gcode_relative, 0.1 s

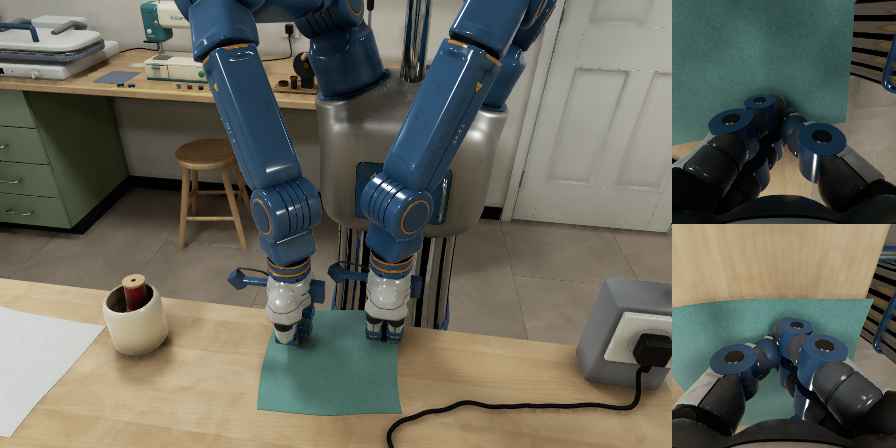R 514 -145 22, 1 0 -100, -100 5 -1, 0, tips 0 -7 115, 16 2 117, -17 2 117. L 483 -7 24, 0 0 -100, -100 2 0, 0, tips 0 3 115, 15 -8 119, -16 -7 119. Camera 1030 -7 569, -82 -12 -55, -15 99 1

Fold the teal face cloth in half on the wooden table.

T1 G91 G1 X-4.5 Y-0.5 Z0.0 A0.1 B-0.2 C-0.9 S0.4
T2 G91 G1 X-2.3 Y-0.2 Z-0.5 A0.1 B0.1 C-0.8 S0.0
